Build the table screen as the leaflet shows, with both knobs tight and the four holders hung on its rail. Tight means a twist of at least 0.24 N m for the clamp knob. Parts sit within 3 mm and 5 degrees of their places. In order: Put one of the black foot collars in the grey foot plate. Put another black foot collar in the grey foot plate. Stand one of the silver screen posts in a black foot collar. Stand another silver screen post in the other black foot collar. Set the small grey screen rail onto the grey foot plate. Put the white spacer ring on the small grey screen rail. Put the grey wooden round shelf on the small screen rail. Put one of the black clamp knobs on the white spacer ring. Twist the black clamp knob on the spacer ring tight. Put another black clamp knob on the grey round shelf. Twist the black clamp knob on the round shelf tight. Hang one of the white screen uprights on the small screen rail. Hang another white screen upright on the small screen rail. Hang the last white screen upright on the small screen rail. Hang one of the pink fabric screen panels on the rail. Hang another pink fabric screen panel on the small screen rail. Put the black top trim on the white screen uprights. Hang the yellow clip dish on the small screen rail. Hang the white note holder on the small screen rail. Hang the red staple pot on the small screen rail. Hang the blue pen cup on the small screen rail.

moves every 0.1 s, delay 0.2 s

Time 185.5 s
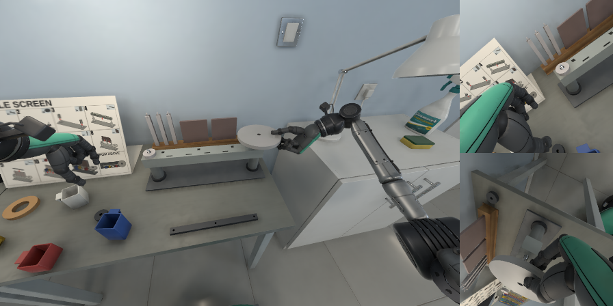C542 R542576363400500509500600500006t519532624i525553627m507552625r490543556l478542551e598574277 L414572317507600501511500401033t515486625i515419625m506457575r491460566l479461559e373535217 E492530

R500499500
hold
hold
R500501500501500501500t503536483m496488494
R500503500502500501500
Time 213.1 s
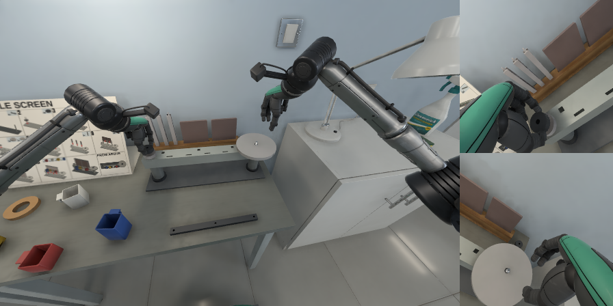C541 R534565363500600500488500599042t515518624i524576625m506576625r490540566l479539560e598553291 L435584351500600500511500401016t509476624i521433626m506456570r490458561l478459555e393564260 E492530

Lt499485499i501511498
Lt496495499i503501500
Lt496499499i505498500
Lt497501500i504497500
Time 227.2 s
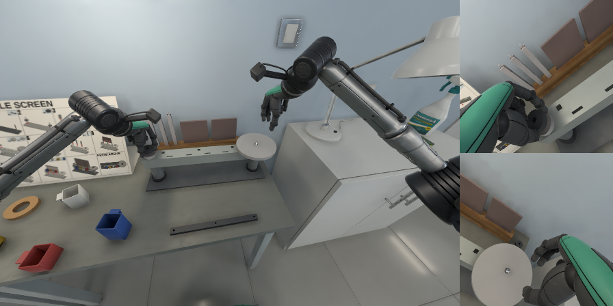C541 R534565363500600500488500599042t515518624i524576625m506576625r490540566l479539560e598553291 L435588351500600500512500401007t498470625i531440626m506456570r490458562l478459555e393566259 E492530

Lt512509500i489491500
Lt518509500i482492500
Lt517504500i485496500
Lt510498500i492502500
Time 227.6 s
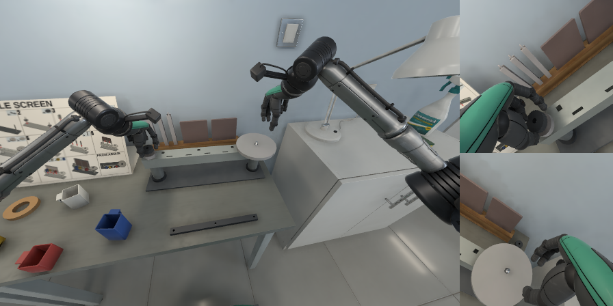C542 R534561362500600500488500599042t515518624i524576625m506576625r490540566l479539560e598549290 L435583351500600500511500401016t500475624i529432626m506456570r490458562l478459555e393561258 E492530

Lt504492499i498508499
Lt501489498i500511498
Lt499490498i501510498
Lt498491498
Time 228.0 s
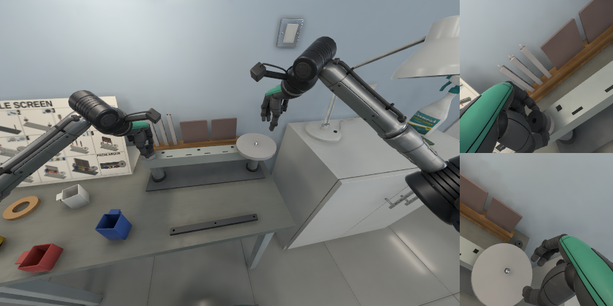C541 R534565363500600500488500599042t515518624i524576625m506576625r490540566l479539560e598553291 L435588351500600500511500401019t516477624i515431626m506456570r490458562l478459555e393566259 E492530

Lt497491498i503508498
Lt496490498i504509498
Lt495489498i505509498
Lt494488498i505509498
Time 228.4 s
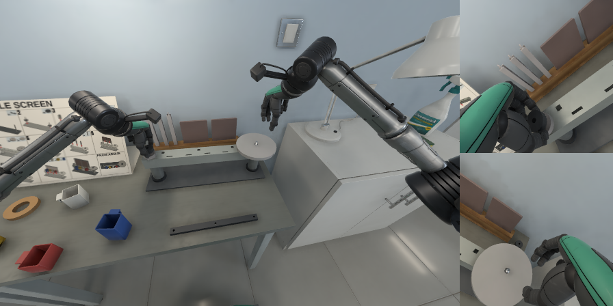C541 R534565363500600500488500599042t515518624i524576625m506576625r490540566l479539560e598553291 L435588351500600500511500401016t514476624i516433625m506456570r490458562l478459555e393566259 E492530

Lt494487498i504510498
Lt496487499i504510498
Lt497487499i502510498
Lt496497500i503500500
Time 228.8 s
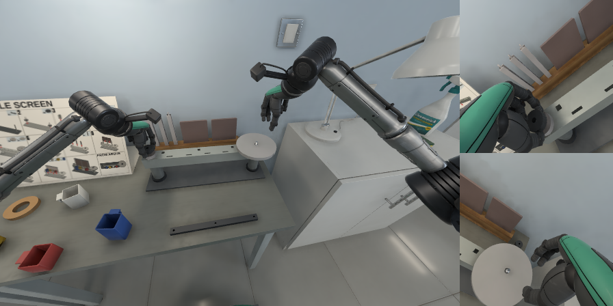C541 R534565363500600500488500599042t515518624i524576625m506576625r490540566l479539560e598553291 L435588351500600500511500401014t507475624i523435625m506456570r490458562l478459555e393566259 E492530

Lt496500499i504497500
Lt497502499i504496500
Lt501503499i500495500
Lt507505500i493494500
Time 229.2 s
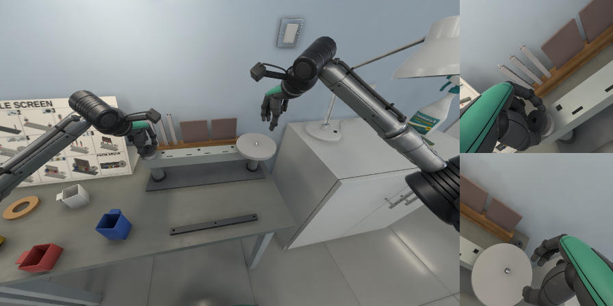C541 R534565363500600500488500599042t515518624i524576625m506576625r490540566l479539560e598553291 L435588351500600500511500401013t501473624i528436625m506456570r490458562l478459555e393566259 E492530

Lt513505500i487494500
Lt514504500i487496500
Lt510499500i492501500
Lt504494500i497507500
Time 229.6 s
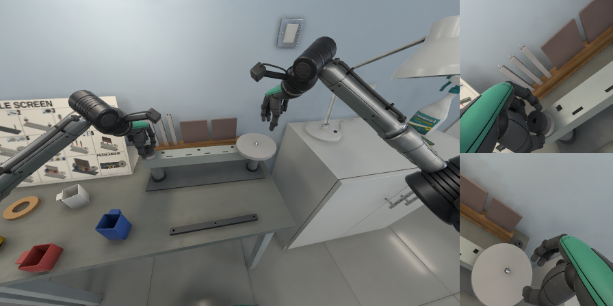C541 R534565363500600500488500599042t515518624i524576625m506576625r490540566l479539560e598553291 L435587351500600500511500401022t510479624i520428626m506456570r490458562l478459555e393566259 E492530

Lt501489499i500511499
Lt500489498i501511498
Lt498491498
hold
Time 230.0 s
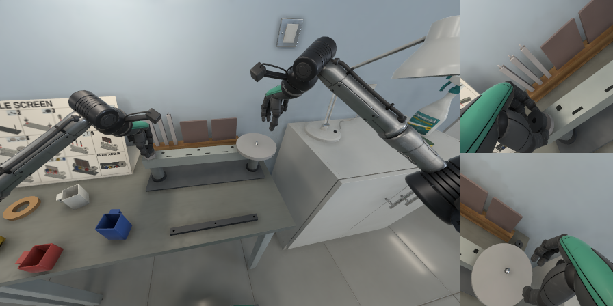C541 R534565363500600500488500599042t515518624i524576625m506576625r490540566l479539560e598553291 L435588351500600500511500401017t516476624i515432626m506456570r490458562l478459555e393566259 E492530

Lt498491498i502509498
Lt497491498
Li503509498
Lt497491498i503509498
Lt497491498i503509498
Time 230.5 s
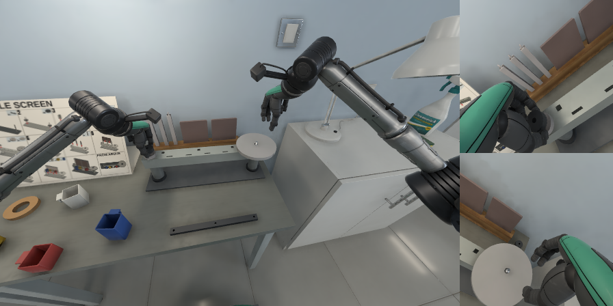C541 R534565363500600500488500599042t515518624i524576625m506576625r490540566l479539560e598553291 L435588351500600500511500401016t514475624i516432626m506456570r490458562l478459555e393566259 E492530

hold
hold
Lt498501500i501497500
Lt498504500i502495500
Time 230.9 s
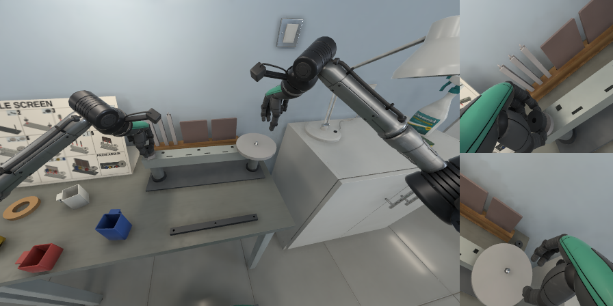C541 R534565363500600500488500599042t515518624i524576625m506576625r490540566l479539560e598553291 L435588351500600500511500401016t512475624i518433626m506456570r490458562l478459555e393566259 E492530

Li501495500
Lt501503500i498497500
Lt504502500i495498500
Lt506501500i495499500
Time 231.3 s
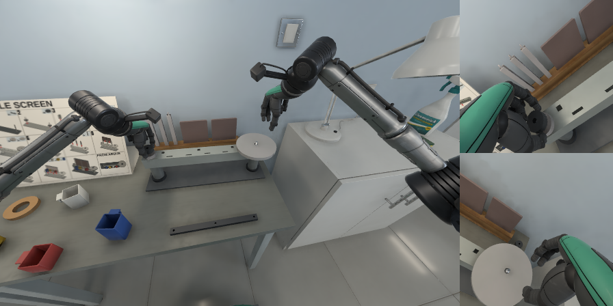C541 R534565363500600500488500599042t515518624i524576625m506576625r490540566l479539560e598553291 L435587351500600500511500401021t510479624i520429626m506456570r490458562l478459555e393566259 E492530

Lt505499500i497501500
Lt503495500i499505500
Lt501490499i501510499
Lt500488498i501512498
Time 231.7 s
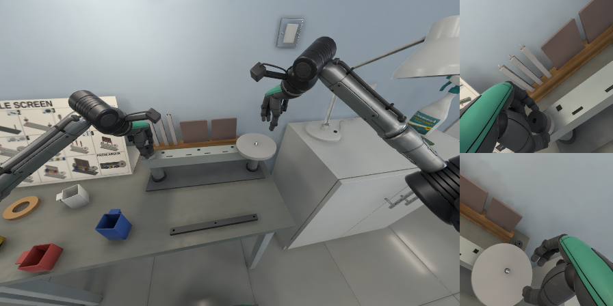C541 R534565363500600500488500599042t515518624i524576625m506576625r490540566l479539560e598553291 L435588351500600500511500401023t516480624i515427626m506456570r490458562l478459555e393566259 E492530

Lt498490498
hold
hold
Lt498491498
Li502508498
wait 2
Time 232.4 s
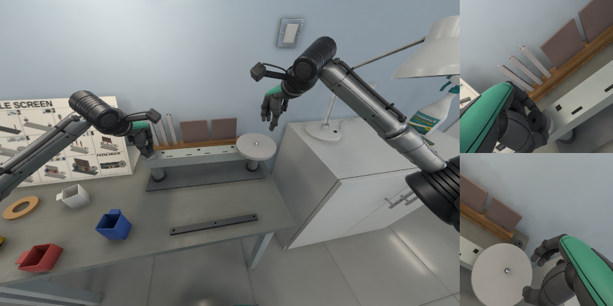C541 R534565363500600500488500599042t515518624i524576625m506576625r490540566l479539560e598553291 L435588351500600500511500401017t515476624i515432625m506456570r490458562l478459555e393566259 E492530

Lt498491498
hold
Lt499500500i500499500
Lt499503500i500495500
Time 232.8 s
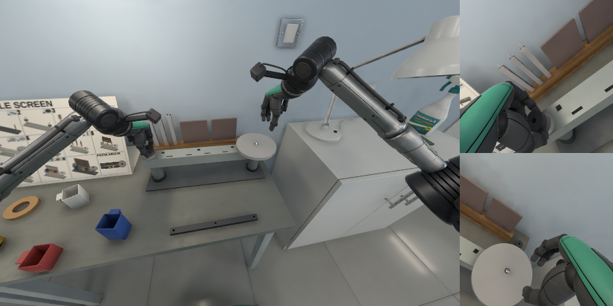C541 R534565363500600500488500599042t515518624i524576625m506576625r490540566l479539560e598553291 L435588351500600500511500401016t515476624i516433625m506456570r490458562l478459555e393566259 E492530

Lt499504500i500495500
Lt500503500
Lt501501500i499499500
Lt502500500i498500500
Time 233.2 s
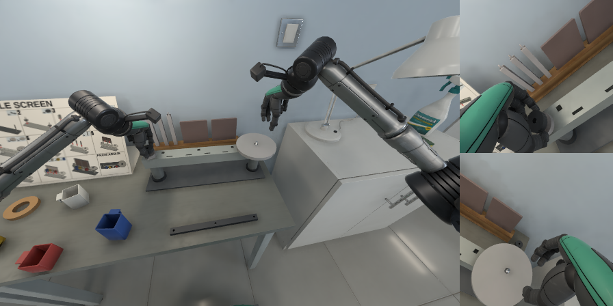C541 R534565363500600500488500599042t515518624i524576625m506576625r490540566l479539560e598553291 L435587351500600500511500401022t514479624i516428625m506456570r490458562l478459555e393566259 E492530

Lt502500500
Lt502497500i500503500
Lt501493499i501508499
Lt500489499i501511499
Lt498489499i501510499
hold
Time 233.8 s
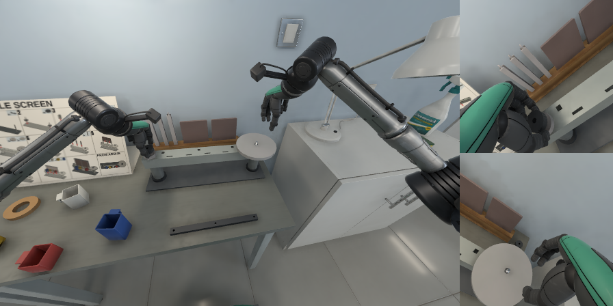C541 R534565363500600500488500599042t515518624i524576625m506576625r490540566l479539560e598553291 L435588351500600500511500401020t516478624i515430625m506456570r490458562l478459555e393566259 E492530

hold
Lt499491498
hold
hold
Lt498491498
hold
hold
Lt500491498
Lt501495499i501504499
Lt500502500i500498500
Lt500504500i500495500
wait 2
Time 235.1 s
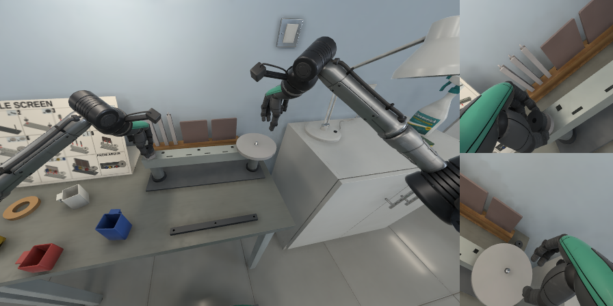C541 R534565363500600500488500599042t515518624i524576625m506576625r490540566l479539560e598553291 L435587351500600500511500401018t516477624i515431626m506456570r490458562l478459555e393566259 E492530

Lt499501500
hold
Lt500499500
Lt500499500m500501503r500500502l500500501
Lm500501504l500502503
Lr500500502l500501502
Lt500501500m500500502r500501501l500500502
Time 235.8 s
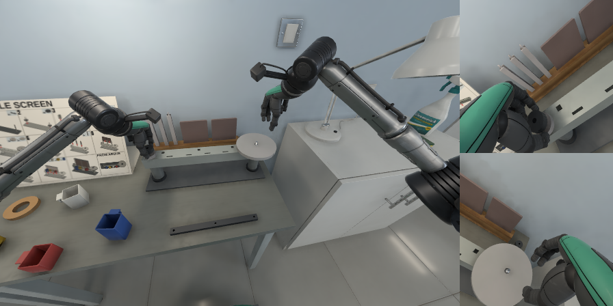C541 R534565363500600500488500599042t515518624i524576625m506576625r490540566l479539560e598553291 L435588351500600500511500401023t515480624i515427626m506456570r490458562l478459555e393566259 E492530

L500498499r500501501l501500502
L500497499
L500495499r500501501
L501495498
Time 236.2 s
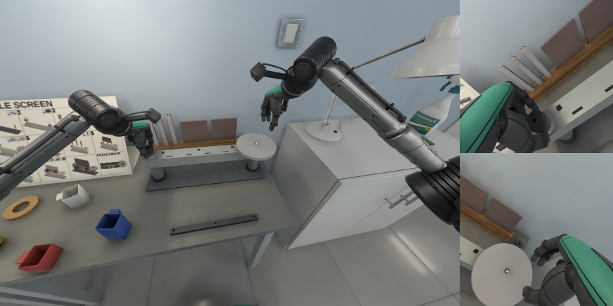C541 R534565363500600500488500599042t515518624i524576625m506576625r490540566l479539560e598553291 L435587351500600500511500401023t515480624i515427626m506457574r490459565l479460559e393565259 E492530

L502495498
L501496498
L501497499
hold
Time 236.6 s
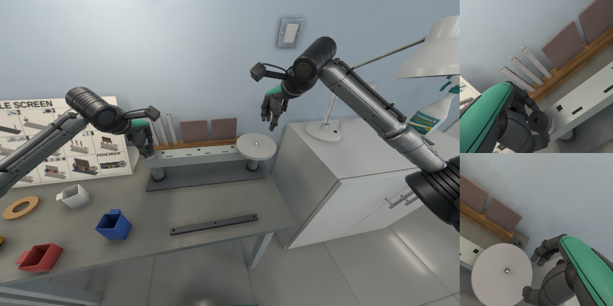C541 R534565363500600500488500599042t515518624i524576625m506576625r490540566l479539560e598553291 L435585351500600500511500401023t515480624i515427626m506457574r490460566l479460559e393565259 E492530

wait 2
Lt500496500i500506500
Lt500495500i500507500
Lt500495500i500502499
Lt500496500
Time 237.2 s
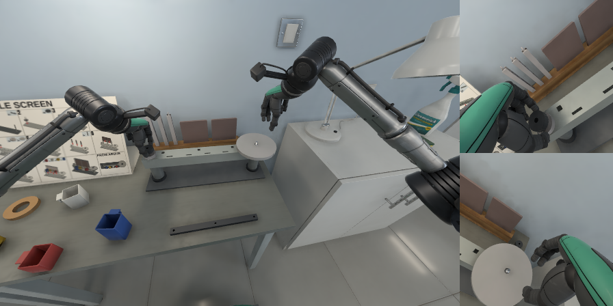C541 R534565363500600500488500599042t515518624i524576625m506576625r490540566l479539560e598553291 L435585350500600500511500401023t515480624i515427626m506457574r490460566l479460559e393565259 E492530

Lt500496500
Lt500499500i500505500
L500499499t500495499i501510499m500500498r500500499l500500499
Lt501492498i502514498m500500497r500500497l500500497
Li502513497m500500497
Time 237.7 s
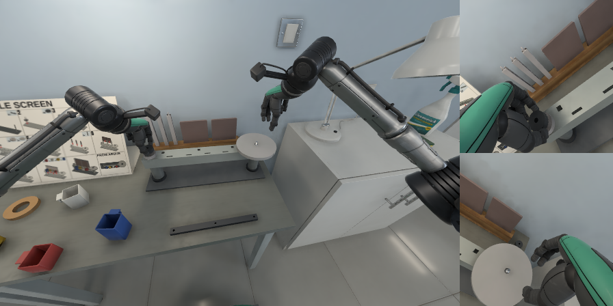C541 R534565363500600500488500599042t515518624i524576625m506576625r490540566l479539560e598553291 L435585350500600500511500401017t515474625i515428626m506457574r490460566l479460559e393565259 E492530

Lm500500497r500500497l501500497
Li501511497m500500497r500500497
Lm500500497l501499498
Lm500500497r500500497l500500498
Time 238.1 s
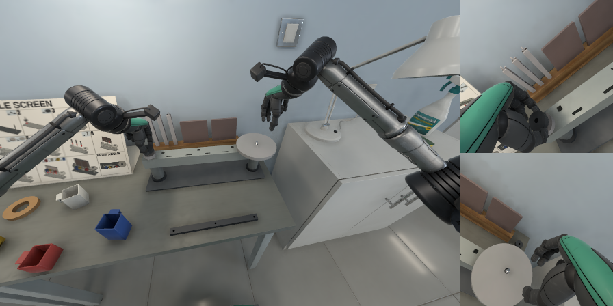C542 R534561362500600500488500599042t515518624i524576625m506576625r490540566l479539560e598549290 L435581350500600500511500401015t515474624i515430626m507457571r490460563l479460557e393561258 E492530

hold
Lm500500497r500499497l500500498
hold
hold
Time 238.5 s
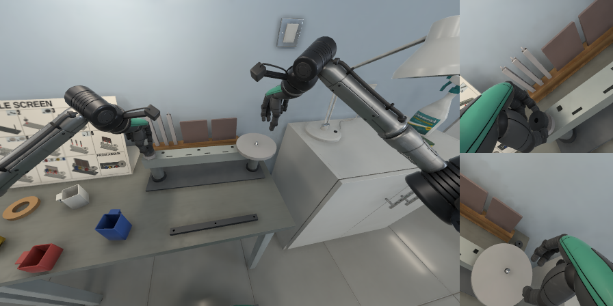C542 R534561362500600500488500599042t515518624i524576625m506576625r490540566l479539560e598549290 L435581350500600500511500401015t515473624i515429625m507457567r490460559l479460554e393561258 E492530

Lm500499498r500499499l500499499
hold
hold
Lm500499499r500499499l500499499
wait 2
Lt501492498i501508498m500500501r500500501l500500501
Lt500502500i500498500m500501502r500501502l500501502
Lt500505500i500495500m500501503r500501503
Lm500500503l501501502
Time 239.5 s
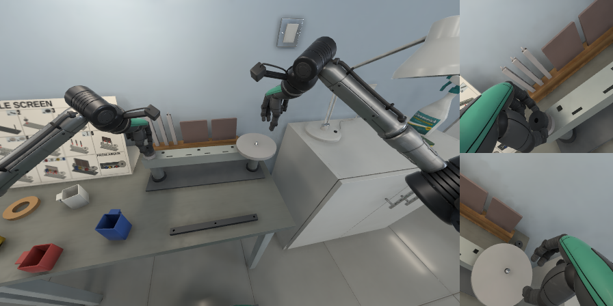C542 R534561362500600500488500599042t515518624i524576625m506576625r490540566l479539560e598549290 L435581350500600500511500401016t515473624i515429625m507455563r490458556l478458551e393561258 E492530

Lt502503500i499498500r500500502
Lm500500502r500500502l501500502
hold
Lt501496500i500504500m500500502l500500501
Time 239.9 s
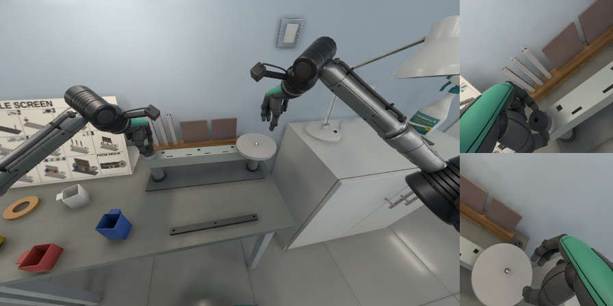C541 R534565363500600500488500599042t515518624i524576625m506576625r490540566l479539560e598553291 L435585350500600500511500401023t517478624i514424625m507455567r490459560l479459554e393565259 E492530

Lt500490499i501510499r500500501l500500501
Lt500486498i502514498
Lt497488498i502514498
Lr500500501
Lt496489497i504513497m500500501
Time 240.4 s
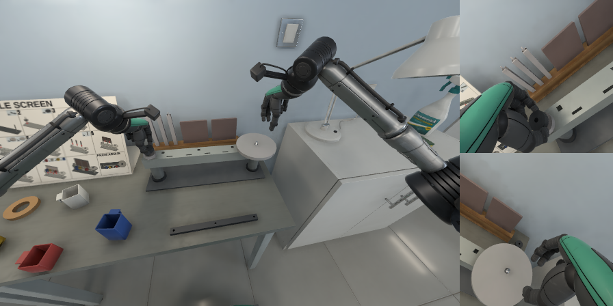C541 R534565363500600500488500599042t515518624i524576625m506576625r490540566l479539560e598553291 L435585350500600500511500401016t517473624i514428625m507456568r490459562l479459556e393565259 E492530

Lt495488497i505514497
Lt494487497i506514497
Lt494485498i506515497
Lt495484498i505515497l500500501
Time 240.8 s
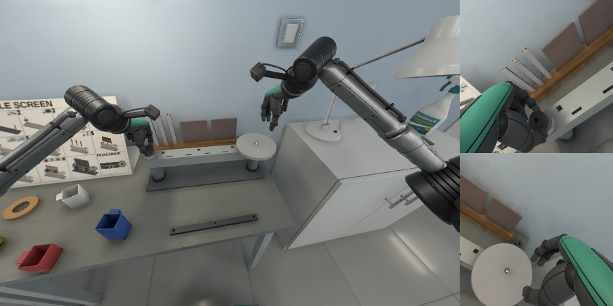C541 R534565363500600500488500599042t515518624i524576625m506576625r490540566l479539560e598553291 L435585350500600500511500401015t513473624i518429626m507456569r490459562l479459556e393565259 E492530

Lt497483498i503515497
Lt500483498i501514497
Lt496496500i504501500
Lt495499500i504498500
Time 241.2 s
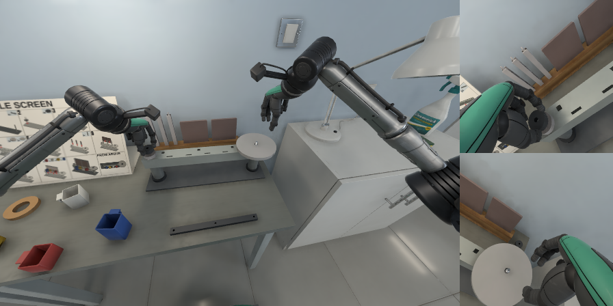C541 R534565363500600500488500599042t515518624i524576625m506576625r490540566l479539560e598553291 L435585350500600500511500401009t502469625i528436626m507455569r490459562l478459557e393565259 E492530

Lt496501499i505496500
Lt500503499i501494500
L500500500t508507500i493491500
Lt515509500i484491500
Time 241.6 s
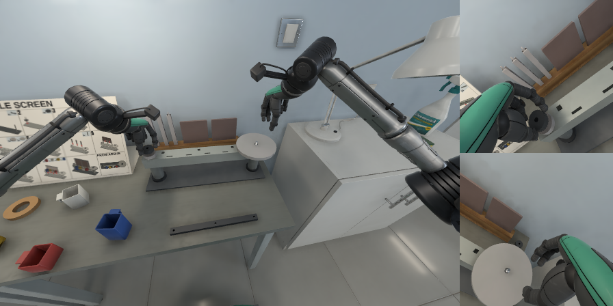C541 R534565363500600500488500599042t515518624i524576625m506576625r490540566l479539560e598553291 L435585350500600500511500401008t496468624i533436625m507455569r490459562l478459557e393565259 E492530

Lt518507500i482494500
Lt513502500i488500500
Lt507494499i496507499
Lt502488498i500513498
